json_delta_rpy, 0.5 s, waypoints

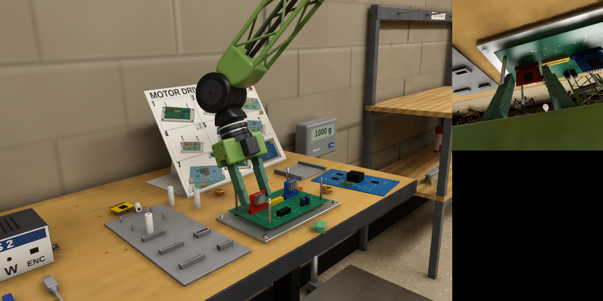R 908 142 846, -37 17 -91, -42 -91 0, 53. Base. Camera 649 840 1157, 41 -88 -26, -91 -41 -5

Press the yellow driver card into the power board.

{"arm": {"position": {"x": 19.2, "y": 3.1, "z": 44.8}, "rotation": {"roll": 0.0, "pitch": -0.8, "yaw": -0.1}}, "base": {"forward": 0.3, "left": 0.6, "turn_left": 0.0}}
